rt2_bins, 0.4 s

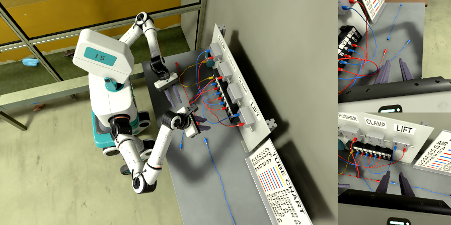R 464 -333 1120, 66 7 -74, 10 -99 -1, 33. L 376 -116 990, 23 -62 -75, -93 -36 1, 33. Base. Camera 226 -708 2109, 8 44 -90, 97 -24 -3

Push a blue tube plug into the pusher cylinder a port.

0 128 50 120 129 128 134 190 115 54 110 127 128 86 189 128 128 128
